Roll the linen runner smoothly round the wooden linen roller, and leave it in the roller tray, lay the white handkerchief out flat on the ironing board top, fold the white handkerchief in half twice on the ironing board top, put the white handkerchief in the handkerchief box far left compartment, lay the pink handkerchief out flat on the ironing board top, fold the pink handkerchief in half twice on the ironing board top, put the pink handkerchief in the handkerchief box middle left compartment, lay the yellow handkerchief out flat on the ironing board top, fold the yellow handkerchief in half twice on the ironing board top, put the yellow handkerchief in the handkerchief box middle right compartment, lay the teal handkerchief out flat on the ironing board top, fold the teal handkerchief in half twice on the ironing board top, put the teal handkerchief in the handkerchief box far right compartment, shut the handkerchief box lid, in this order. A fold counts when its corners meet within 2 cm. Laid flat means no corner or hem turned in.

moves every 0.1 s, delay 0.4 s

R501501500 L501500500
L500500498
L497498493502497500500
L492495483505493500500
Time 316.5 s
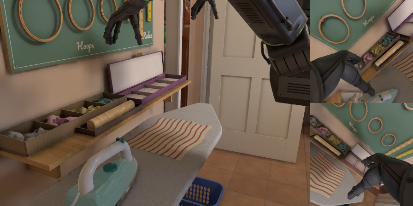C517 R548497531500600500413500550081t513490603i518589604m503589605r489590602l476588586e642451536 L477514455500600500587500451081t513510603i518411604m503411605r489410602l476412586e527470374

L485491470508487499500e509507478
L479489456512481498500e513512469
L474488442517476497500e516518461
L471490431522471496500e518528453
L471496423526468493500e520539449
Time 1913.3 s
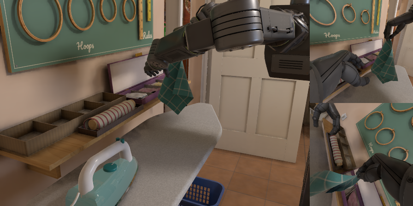C517 R520529542472593524405477478000t510537604i517541605m502540606r489538602l477540592e597491600 L506546494540570560567523429035t513484604i517437605m504435605r490435602l477433591e540502390

R497502500517495498500e492479482 L504518494504498489500m500499500r500501500
R498502500518495498500e492479481 L504519494503498489500t500495499i500503500m500501500r500501500
R498501500518495498500e492476479 L504520494503498489500t500499500i500502500m500502500r500502500l500501500e499508501
R497502500518495498500e492478479 L504521494503498489500t500495500i500503500r500501500e499510501
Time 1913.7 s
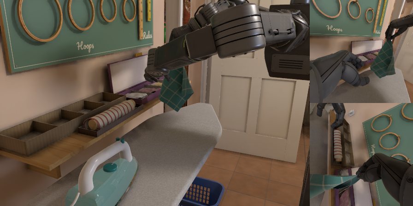C517 R519530542472588539406484469000t510537604i517541605m502540606r489538602l477540592e594484595 L506549492546562563570518431034t512484604i517438605m503437605r490437602l477435591e541505389

R498502499517495498500 L503520494503497490500t500501500i501500500
R499502499 L503515496503498493500t500501500i500499500
R500501500507498499500 L502509498i500499500
hold
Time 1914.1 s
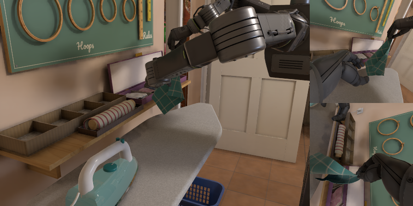C517 R517530543471580553408492462000t510537604i517541605m502540606r489538602l477540592e592477589 L507555490552554566573512433030t513481604i517440605m503438605r490438602l476436591e540507390

L502502500500500499500
hold
hold
hold
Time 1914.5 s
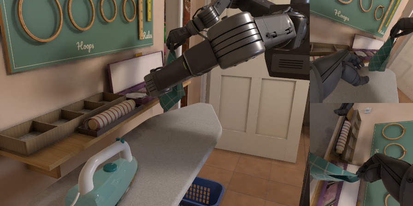C517 R516530542470572563409500458000t510537604i517541605m502540606r489538602l477540592e590473584 L507559488555547569576507435030t512482604i518439605m503439605r490439602l476437591e540509390

hold
hold
hold
hold
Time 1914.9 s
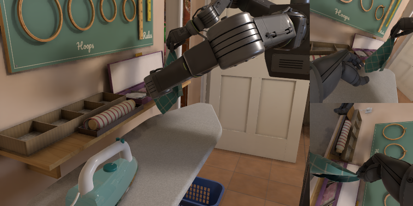C517 R516530543470571564409500458000t510537604i517541605m502540606r489538602l477540592e590473584 L508560488555546569576506435030t512482604i518439605m503439605r490439602l476437591e540509390

hold
hold
hold
hold
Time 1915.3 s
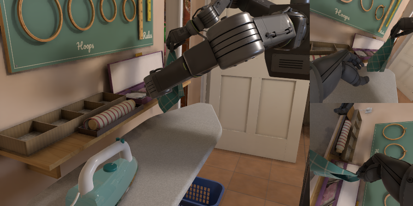C517 R516530543470571564409500458000t510537604i517541605m502540606r489538602l477540592e590473584 L507560488555546569576506435030t512482604i518439605m503439605r490439602l476437591e540509390

hold
hold
hold
hold
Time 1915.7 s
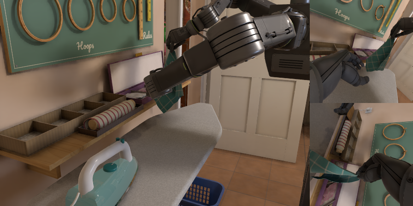C517 R516530543470571564409500457000t510537604i517541605m502540606r489538602l477540592e590473584 L507560488555546569576506435030t512482604i518439605m503439605r490439602l476437591e540509390

hold
hold
hold
hold
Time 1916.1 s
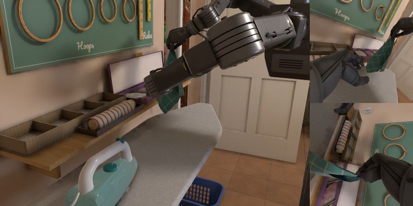C517 R516530543470571564409500457000t510537604i517541605m502540606r489538602l477540592e590473584 L507560488555546569576506435030t512482604i518439605m503439605r490439602l476437591e540509390

hold
hold
hold
hold
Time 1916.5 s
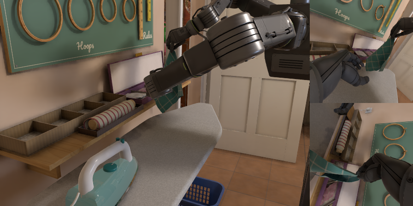C517 R516530543470571564409500458000t510537604i517541605m502540606r489538602l477540592e590473584 L507560488555546569576506435030t512482604i518439605m503439605r490439602l476437591e540509390

hold
hold
hold
hold
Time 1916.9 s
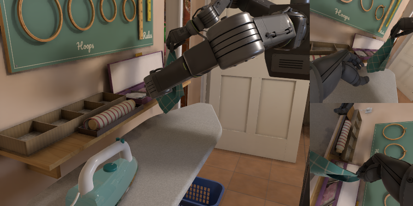C517 R516530543470571564409500458000t510537604i517541605m502540606r489538602l477540592e590473584 L507560488555546569576506435030t512482604i518439605m503439605r490439602l476437591e540509390

hold
hold
hold
hold
